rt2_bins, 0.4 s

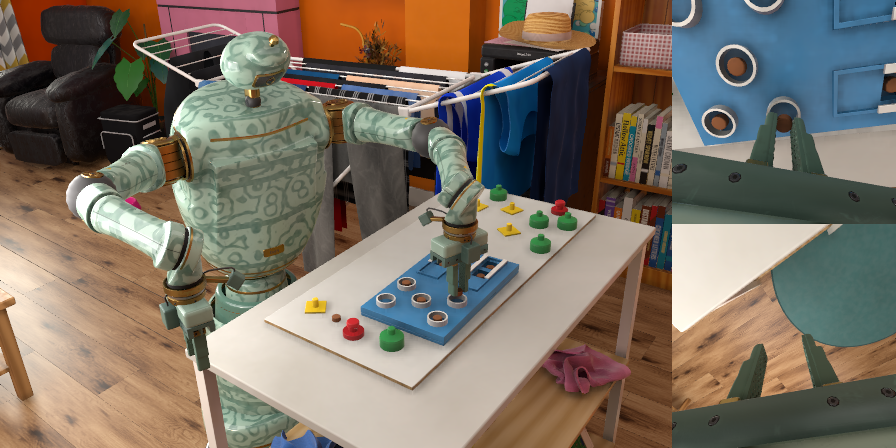R 642 -360 106, 0 0 -100, 100 -1 0, 41. L 682 182 70, 0 -1 -100, -1 100 -1, 17. Base. Camera 1589 -588 786, -79 43 -43, 50 86 -6

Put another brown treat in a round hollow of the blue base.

0 128 128 128 128 128 128 161 128 128 125 129 129 128 255 128 128 128
